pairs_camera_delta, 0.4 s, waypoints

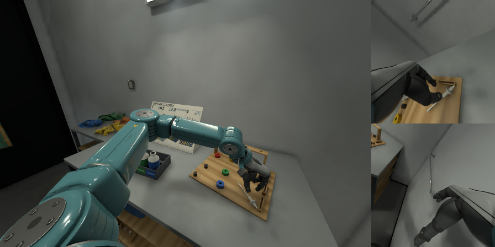R 405 242 -245, 0 94 35, 82 -20 53, 96, tips 15 -12 123, 21 106 124, 4 106 125. L 244 235 454, 0 94 35, -99 5 -12, 9, tips 15 -30 124, 15 -65 125, 7 -43 74. Base. Head 55 21. Camera 451, 0 -94 -35

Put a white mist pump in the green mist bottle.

R: position x=+0 y=+0 z=+0 thumb thumb_x=+0 thumb_y=+0 thumb_z=+0 index index_x=+0 index_y=+0 index_z=+0 middle middle_x=+0 middle_y=+0 middle_z=+0 | L: position x=-1 y=+43 z=+16 grip=+1 thumb thumb_x=+0 thumb_y=+0 thumb_z=+0 index index_x=+0 index_y=+0 index_z=+0 middle middle_x=+0 middle_y=+0 middle_z=+0 | base forward=+0 left=+0 turn_left=+0.0 | head pan=-0.1 tilt=+0.0
